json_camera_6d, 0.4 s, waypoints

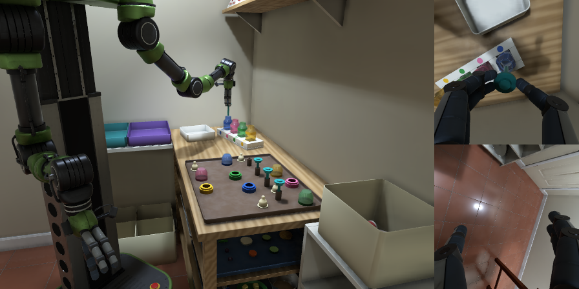R -269 288 683, 46 86 -24, 50 -47 -73, 126, tips 0 -75 146, 12 74 147, -12 74 147. L 68 -257 1816, 0 95 32, 11 -32 94, 30, tips 0 23 146, 12 -23 146, -12 -25 147. Base. Camera 1350, 0 -95 -32
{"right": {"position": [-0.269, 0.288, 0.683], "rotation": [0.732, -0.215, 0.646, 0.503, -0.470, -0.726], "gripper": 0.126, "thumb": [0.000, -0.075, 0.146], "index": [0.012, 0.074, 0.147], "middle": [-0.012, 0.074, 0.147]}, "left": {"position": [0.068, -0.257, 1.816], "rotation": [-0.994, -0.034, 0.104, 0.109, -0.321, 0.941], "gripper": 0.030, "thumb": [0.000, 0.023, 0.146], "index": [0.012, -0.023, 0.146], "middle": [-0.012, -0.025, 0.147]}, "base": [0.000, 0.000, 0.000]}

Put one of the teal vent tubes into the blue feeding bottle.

{"right": {"position": [-0.269, 0.288, 0.683], "rotation": [0.732, -0.215, 0.646, 0.503, -0.470, -0.726], "gripper": 0.126, "thumb": [0.000, -0.075, 0.146], "index": [0.012, 0.074, 0.147], "middle": [-0.012, 0.074, 0.147]}, "left": {"position": [0.069, -0.247, 1.819], "rotation": [-0.994, -0.026, 0.107, 0.109, -0.313, 0.944], "gripper": 0.015, "thumb": [0.000, 0.012, 0.143], "index": [0.012, -0.016, 0.144], "middle": [-0.012, -0.014, 0.145]}, "base": [0.000, 0.000, -0.001]}
